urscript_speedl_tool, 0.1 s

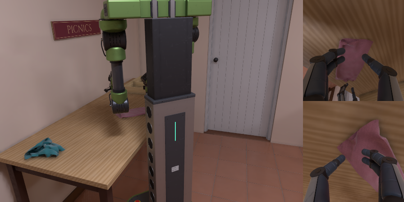R -41 651 1808, -1 100 8, -16 7 -99, 39, tips 0 -29 146, 12 28 147, -12 28 147. L -287 594 1662, 7 99 10, -51 -6 86, 40, tips 0 29 146, 12 -28 147, -12 -28 147. Base. Camera 726, -1 34 94, 100 3 0

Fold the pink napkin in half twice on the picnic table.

speedl(in_tool([-0.006, 0.019, 0.099, 0.02, 0.01, 0.18]), a=5) # right
rq_move(175) # right
set_thumb([0.000, 0.000, 0.000]) # right
set_index([0.000, 0.000, 0.000]) # right
set_middle([0.000, 0.000, 0.000]) # right
speedl(in_tool([0.000, 0.000, 0.000, 0.00, 0.00, 0.00]), a=5) # left
rq_move(174) # left
set_thumb([0.000, 0.000, 0.000]) # left
set_index([0.000, 0.000, 0.000]) # left
set_middle([0.000, 0.000, 0.000]) # left
set_base([0.000, 0.000, 0.00])
